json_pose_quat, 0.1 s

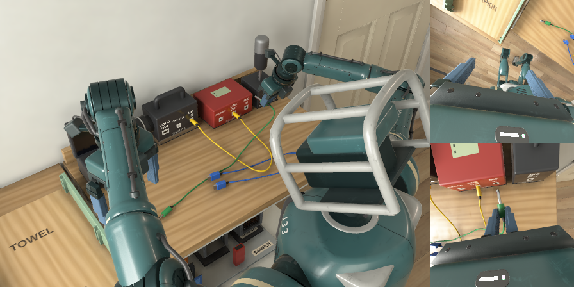R 481 -462 95, 41 -8 -91, -20 -98 0, 13. L 347 231 360, 0 0 -100, 0 -100 0, 110. Base. Camera -124 591 988, 46 -59 -66, -80 -60 -1
{"right": {"position": [0.481, -0.462, 0.095], "rotation": [0.021, 0.972, -0.101, 0.213], "gripper": 0.013}, "left": {"position": [0.347, 0.231, 0.360], "rotation": [0.000, 1.000, 0.001, 0.000], "gripper": 0.110}, "base": [0.000, 0.000, 0.000]}

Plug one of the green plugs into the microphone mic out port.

{"right": {"position": [0.473, -0.500, 0.078], "rotation": [0.033, 0.966, -0.138, 0.214], "gripper": 0.000}}
